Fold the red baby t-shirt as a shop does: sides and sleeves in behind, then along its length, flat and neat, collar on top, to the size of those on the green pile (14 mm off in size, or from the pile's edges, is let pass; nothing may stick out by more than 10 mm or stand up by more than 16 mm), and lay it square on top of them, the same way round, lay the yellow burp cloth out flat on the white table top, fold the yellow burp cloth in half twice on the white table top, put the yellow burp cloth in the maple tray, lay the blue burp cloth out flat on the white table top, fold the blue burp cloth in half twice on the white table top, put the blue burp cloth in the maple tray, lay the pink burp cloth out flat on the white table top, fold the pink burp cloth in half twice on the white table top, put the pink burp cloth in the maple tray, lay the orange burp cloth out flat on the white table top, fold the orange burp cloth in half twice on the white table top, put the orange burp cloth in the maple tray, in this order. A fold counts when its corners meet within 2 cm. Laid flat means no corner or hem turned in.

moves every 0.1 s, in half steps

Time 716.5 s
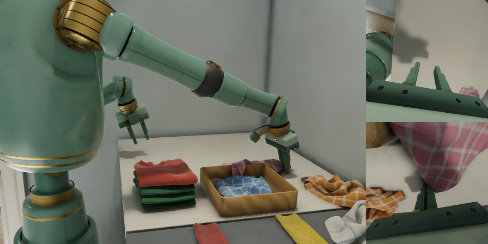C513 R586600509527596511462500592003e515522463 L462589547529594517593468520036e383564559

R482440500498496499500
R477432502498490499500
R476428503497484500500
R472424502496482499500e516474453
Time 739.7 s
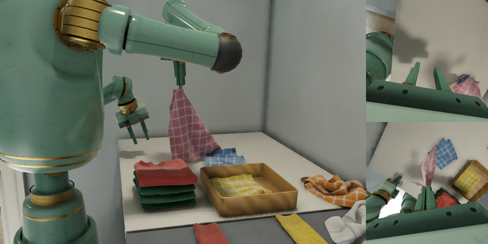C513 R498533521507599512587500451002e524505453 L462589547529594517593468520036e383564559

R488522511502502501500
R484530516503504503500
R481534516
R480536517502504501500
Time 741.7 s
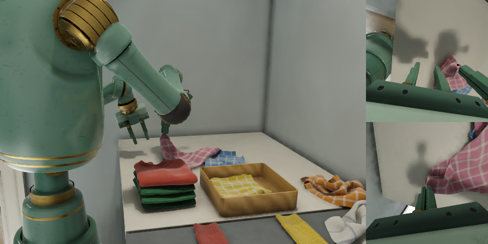C513 R483584556490598518558521422002e494542474 L462589547529594517593468520036e383564559

R491540542504514508500
R493534539506514508500
R496530539506512508500
R499528536504512508500
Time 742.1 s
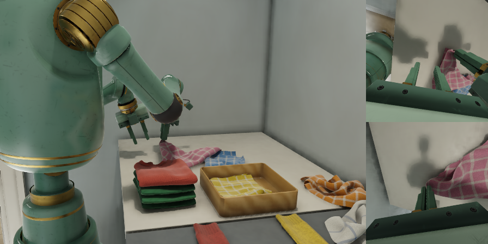C513 R481592564485596522549526417002e488543479 L462589547529594517593468520036e383564559

R498526533502512507500
R498522530503510505500
R499518526505508504500
R501508514
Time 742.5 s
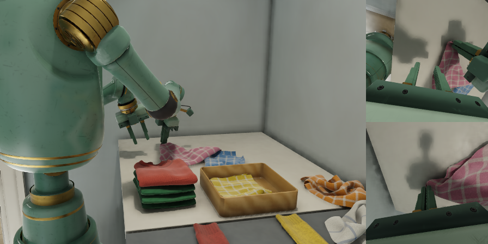C513 R481597570483596524543529415002e485542485 L462589547529594517593468520036e383564559

R500500506
R500498500500500500500
hold
hold
R502480501504502498500
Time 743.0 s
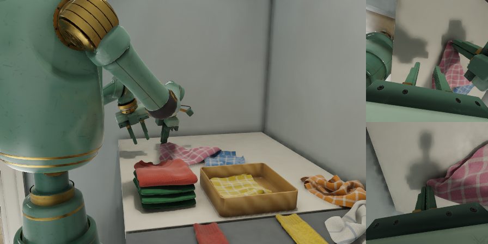C513 R481597571483595524543530415002e484541485 L462589547529594517593468520036e383564559

R502460504510502498500
R500448503511502499500
R500442503513502498500
R500448503513502498500
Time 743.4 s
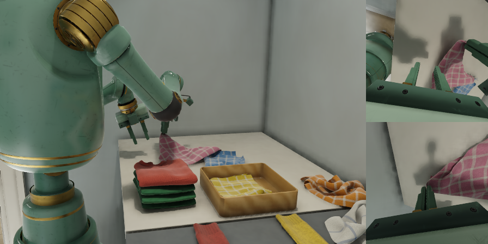C513 R481586571485593532542535417002e488542481 L462589547529594517593468520036e383564559

R500458503510502498500
R500474503506500500500
hold
hold
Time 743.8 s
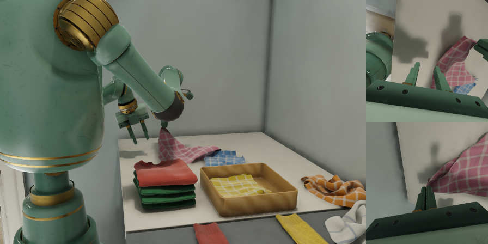C513 R482581572486592537542539418002e489542480 L462589547529594517593468520036e383564559

hold
hold
hold
R500514497500500497500
R503530497
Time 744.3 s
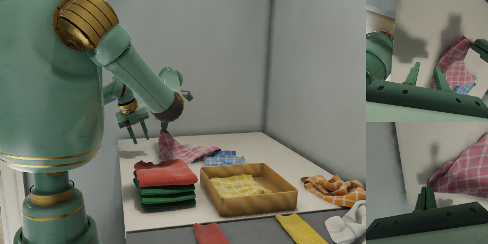C513 R481583571487592536543538418002e489542480 L462589547529594517593468520036e383564559

R507538495500502494500
R512540492500502494500
R518540491500506494500
R522538490500508494500
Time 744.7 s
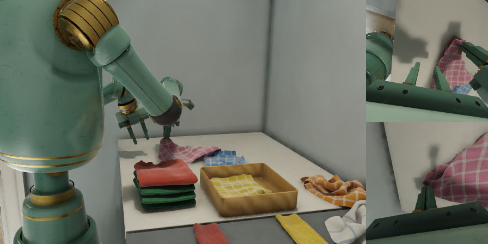C513 R484591570491593536542536417002e488544478 L462589547529594517593468520036e383564559

R529532488497510495500
R534526487497510495500
R536520488498510496500
R532514490500508497500
